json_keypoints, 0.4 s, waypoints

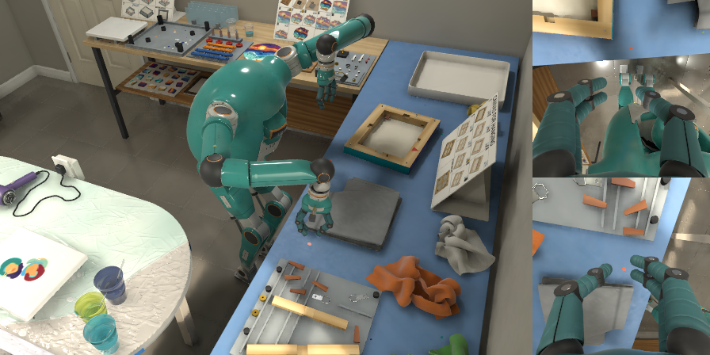R 506 -381 943, -6 -12 -99, -94 -32 10, 25, tips 0 -21 146, 12 20 147, -12 21 147. L 293 138 1052, 0 1 -100, -1 -100 -1, 40, tips 0 29 146, 12 -28 147, -12 -28 147. Base. Camera 943 -1225 2027, -43 61 -67, 85 52 -7
{"right": {"points": [513.4, -366.5, 1062.1, 526.9, -373.3, 941.0, 484.6, -387.9, 945.4], "thumb": [0.0, -21.5, 145.7], "index": [11.5, 20.5, 146.8], "middle": [-11.5, 20.5, 147.0]}, "left": {"points": [292.8, 136.8, 1172.1, 293.1, 107.6, 1051.9, 293.6, 167.5, 1052.3], "thumb": [0.0, 29.1, 145.7], "index": [11.5, -27.9, 146.6], "middle": [-11.5, -27.9, 146.6]}, "base": [0.0, 0.0, 0.000]}

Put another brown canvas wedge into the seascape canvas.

{"right": {"points": [516.2, -404.8, 1054.0, 519.7, -420.5, 932.8, 474.8, -412.8, 939.3], "thumb": [0.0, -22.1, 145.6], "index": [11.5, 20.7, 146.7], "middle": [-11.5, 21.3, 147.0]}, "left": {"points": [292.8, 136.7, 1172.2, 293.2, 107.3, 1052.0, 293.6, 167.7, 1052.4], "thumb": [0.0, 29.0, 145.7], "index": [11.5, -27.6, 147.0], "middle": [-11.5, -27.6, 147.0]}}
